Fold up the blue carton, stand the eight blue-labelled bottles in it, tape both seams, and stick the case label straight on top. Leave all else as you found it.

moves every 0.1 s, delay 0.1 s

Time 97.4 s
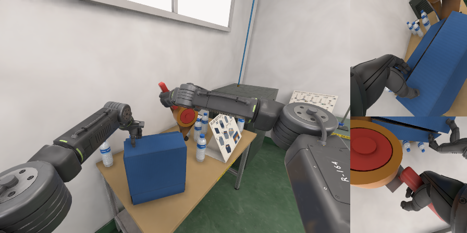C525 R494545407506488599421560512000t510518604i517530584m504524567r493521569l483527573e570541320 L456591383500600500490500400049t512494604i518431605m504433605r490434602l477432592e441554286 E477524

L499512499t502490500i500505500m500503500r500499500l500499500
L499513499t502489500i500505500
L499514499t502488499i500506499
L498513498t503486499i499507500m500502500l500499500
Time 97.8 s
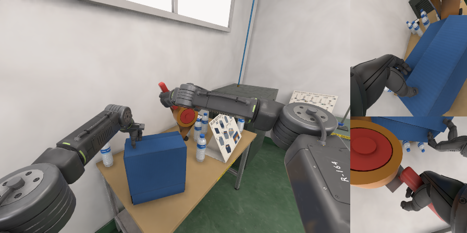C525 R494545407506488599421560512000t510518604i517530584m504524567r493521569l483527573e570541320 L456593383500600500490500400043t510490604i518434605m504435605r490434602l477432592e442556287 E477524

L498511498t503485498m500502499
Lt503485498
Lt503491499i500502499
Lt503495500i500501500m500499501
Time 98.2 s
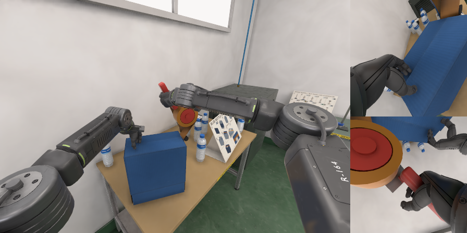C524 R494545407506488599421560512000t510518604i517530584m504524567r493521569l483527573e570541320 L456595383500600500490500400034t511484604i517437605m504437604r490434602l477431592e441557287 E477524

Lt502498501i501500500m500498501
L500505499t502499500i500499500
Lt502500500i500498500m500498500
Lt502501500i500497500
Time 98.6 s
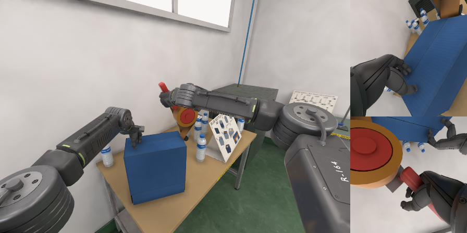C525 R494545407506488599421560512000t510518604i517530584m504524567r493521569l483527573e570541320 L456595383500600500490500400035t511484604i517437605m504436605r490434602l477431592e441557287 E477524

R500497500499501500500 Lt502502501
R502494502499502501500
R504491503499504502500
R504490504498505503500
R504490504498505503500
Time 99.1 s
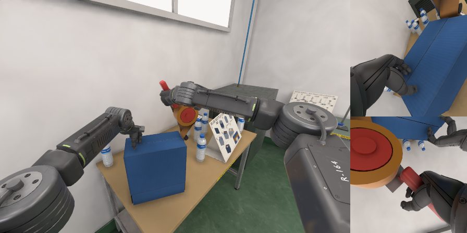C525 R495544408509489599420559514000t510518604i517530584m504524567r493521569l483527573e570540320 L456595383500600500490500400036t511485604i517437605m504435605r490434602l477431592e441557287 E477524

R504490504498505503500
R504490504499504503500 Lt502502500
R505490504499504503500
R504492503499504503500
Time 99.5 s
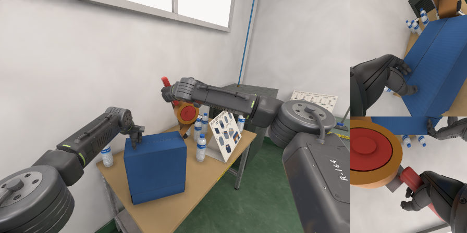C525 R497541410514491599418555517000t510518604i517530584m504524567r493521569l483527573e568539320 L456595383500600500490500400037t511485604i517437605m504435605r490434602l477431592e441557287 E477524

hold
R500497500499501500500 Li500497501
hold
hold
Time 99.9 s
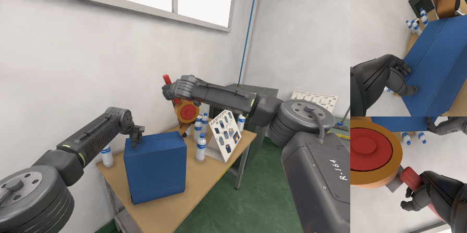C525 R498539411517492598417553519000t510518604i517530584m504524567r493521569l483527573e568539320 L456595383500600500490500400037t511486604i517437605m504435605r490434602l477431592e441557287 E477524

hold
R496501498500500498500
R492504497500500497500
R489506496500500496500
R488506496500500496500
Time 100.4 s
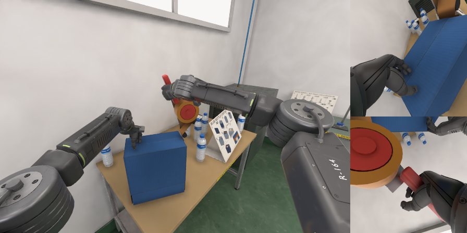C525 R497540410517492598418554519000t510518604i517530584m504524567r493521569l483527573e567539320 L456595383500600500490500400037t511486604i517437605m504434605r490434602l477431592e441557286 E477524

R488506496
R489506496500500497500
R490506496
R491506496500500497500
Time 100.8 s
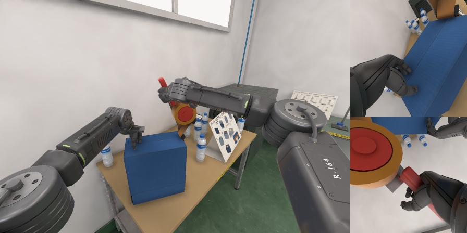C525 R494542410517491598420557519000t510518604i517530584m504524567r493521569l483527573e565539321 L456595383500600500490500400037t511486604i517437605m504434605r490434602l477431592e441557287 E477524

R490506496
R490506496500499498500
R489506496500500498500
R488506497500500498500
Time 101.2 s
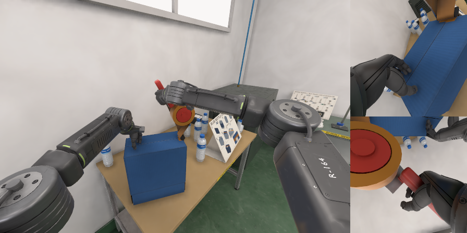C525 R491544409516490598421559519000t510517604i517530584m504524568r493521569l483527573e563539322 L456596384500600500490500400037t511486604i517437605m504434605r490434602l477431592e441557287 E477524

R486506496
R485505496e488499502
R484503495500500500500i500497497e488497501
R483503495t500505500
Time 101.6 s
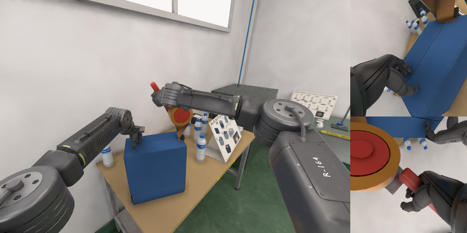C524 R487545408516489598423561519000t509516604i517529583m504524568r493521569l483527573e559539323 L456596384500600500490500400037t511486604i517437605m504434605r490434602l477431592e441557287 E477524

R483502495i501498496
R483502495
R483502495
R484503495500500501500t501505500
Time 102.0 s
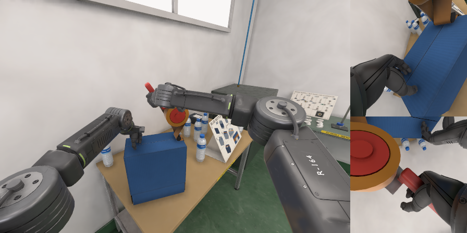C524 R482545406516488598424562520000t509516604i518529581m504524568r493521569l483527573e555538323 L456596384500600500490500400037t511486604i517437605m504434605r490434602l477431592e441557287 E477524

R488502496
R493502498
hold
hold
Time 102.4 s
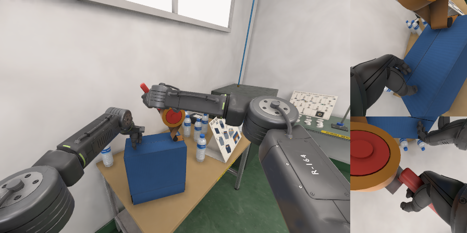C524 R478545405516488598425563520000t509516604i518529580m504524568r493521569l483527573e552538323 L456596384500600500490500400037t511486604i517437605m504434605r490434602l477431592e441557287 E477524

hold
R500502499
R501502498 L502504498 B502501500
R504502497 L504504497 B503503500
R506502497 L507504496 B505505500
R508502496 L509504494 B507507500
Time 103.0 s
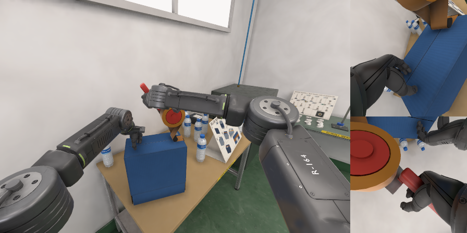C524 R478545405515488598424562520000t509516604i518529580m504524568r493521569l483527573e552538324 L456596383500600500490500400037t511486604i517437605m504434605r490434602l477431592e440557287 E477524

R510502495 L511504493 B509508500
R512502494 L512504493 B509509500
R515502492 L514504492 B510509500
R517501492 L515504491 B511510500
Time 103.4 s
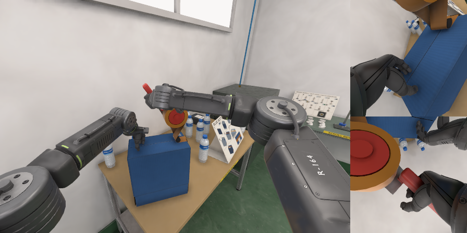C524 R481545403515488598425563519000t509516604i518529580m504524568r493521569l483527573e556538323 L460596382500600500490500400038t512486604i518437605m504434605r490434602l477431592e437557286 E477524

R518502492 L516504491 B512511501
R517502492 L517504491e497496499 B512511501
R517502491 L516504490 B512510500
R517502491 L516504490 B511510500
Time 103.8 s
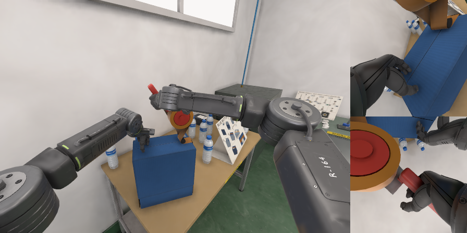C524 R487545400515488598425563520000t509516604i518529580m504524568r493521569l483527573e563538322 L466595379500600500490500400038t513486604i518436605m504434605r490434602l477431592e435556286 E477524

R517502492 L516504491 B510510500
R516502493 L514504492 B509509500
R514502493 L512504492 B509508500
R512502494 L511504494 B507507500
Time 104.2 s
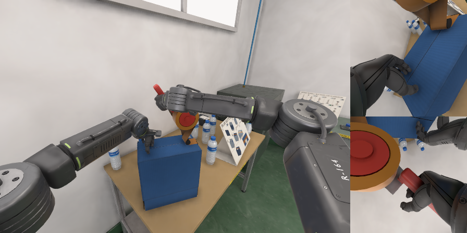C524 R493545398515488598425563520000t509516604i518529580m504524568r493521569l483527573e569539320 L472595376500600500490501400038t513485604i518435605m504434605r490434602l477431592e435554286 E477524

R510502495 L508504495 B506505500
R507502496 L506504495 B504503500
hold
L502504498
